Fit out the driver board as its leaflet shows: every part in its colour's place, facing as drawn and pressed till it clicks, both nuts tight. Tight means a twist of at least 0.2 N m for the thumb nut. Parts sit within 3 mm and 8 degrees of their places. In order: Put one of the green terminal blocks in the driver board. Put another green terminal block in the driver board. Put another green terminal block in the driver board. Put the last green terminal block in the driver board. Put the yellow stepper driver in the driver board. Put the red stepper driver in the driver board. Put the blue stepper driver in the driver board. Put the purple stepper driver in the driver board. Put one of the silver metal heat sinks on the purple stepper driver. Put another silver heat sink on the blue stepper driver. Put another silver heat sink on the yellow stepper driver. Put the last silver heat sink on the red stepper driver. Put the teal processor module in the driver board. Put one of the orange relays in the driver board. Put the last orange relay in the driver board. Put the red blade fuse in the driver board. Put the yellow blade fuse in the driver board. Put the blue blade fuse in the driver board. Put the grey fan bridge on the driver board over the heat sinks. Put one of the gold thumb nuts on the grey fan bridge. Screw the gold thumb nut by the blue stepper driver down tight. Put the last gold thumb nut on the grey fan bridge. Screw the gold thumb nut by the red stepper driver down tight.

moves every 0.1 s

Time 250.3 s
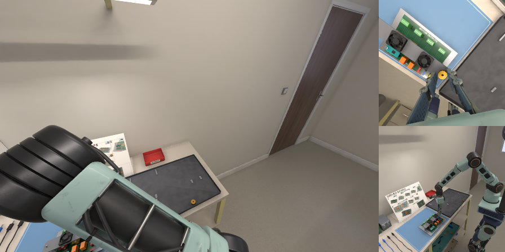C531 R405663321500600500512500599031e454534279

R500500501500447500500
R499500500500448500500
R500500500500448500500
R500500500500447500500
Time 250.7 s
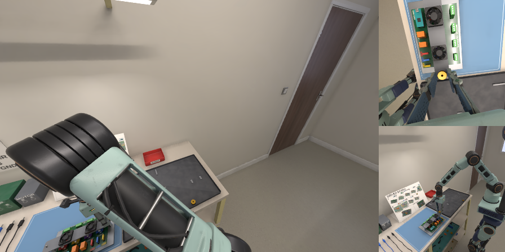C531 R405663321500600500438500578031e457532286

R500500500500446500500
R500500500500448500500
R500500500500448500500
R500500500500447500500
